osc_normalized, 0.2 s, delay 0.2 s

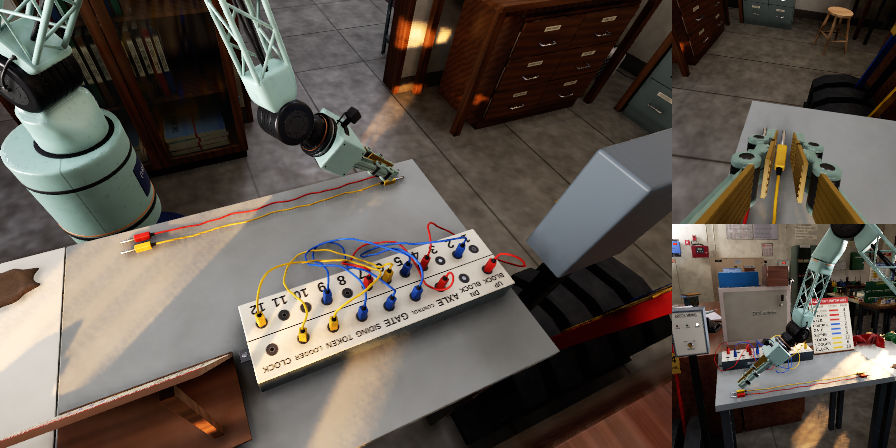R 771 -417 57, 77 1 -64, 1 -100 0, 19. Base. Camera 365 -995 700, 26 56 -79, 93 -37 5

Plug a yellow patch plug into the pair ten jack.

[-0.001, -0.002, -0.062, 0.000, 0.000, 0.000, 0.78, 0.000, 0.000, 0.000]
